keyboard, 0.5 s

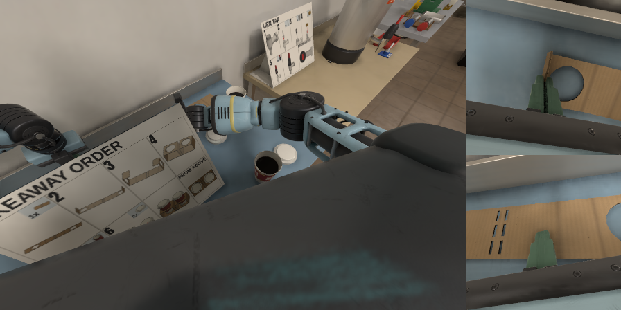R -242 505 462, -60 65 47, 62 0 79, 0. L -518 454 250, -28 95 10, 73 15 67, 2. Base. Head -19 59. Camera 523, 0 86 52, 100 0 0

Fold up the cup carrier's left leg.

L> d14 f11 w14 k17 j17 x2
